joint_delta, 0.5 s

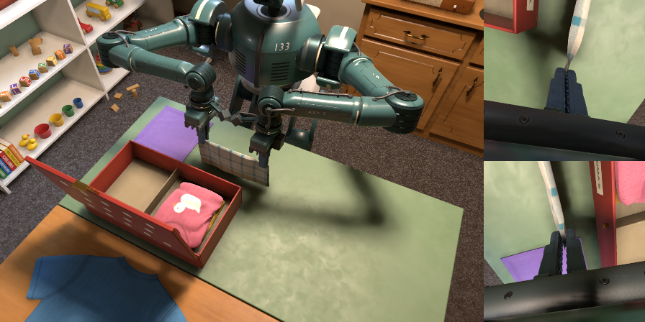R joints 101 32 -87 118 -86 93 2, 383 -78 127, 13 -1 -99, 99 -9 13, 7. L joints 107 39 -95 118 97 -87 -17, 400 117 126, 13 0 -99, -99 10 -13, 2. Torso joints 284. Base. Camera 996 314 946, -56 -25 -79, -39 92 -1

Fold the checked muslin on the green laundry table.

R483502487544479486540499 L484513489548476515535499
